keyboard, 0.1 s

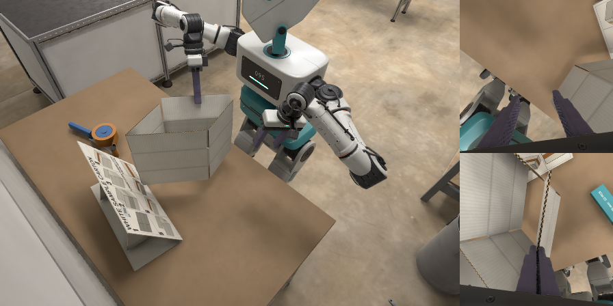R -97 741 845, 5 92 -38, -12 38 92, 2. L 147 780 674, -23 96 17, -96 -20 -18, 60. Base. Camera 1853, 2 78 63, 100 -3 0

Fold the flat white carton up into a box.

R> d1 x2 B 0 0 3.6
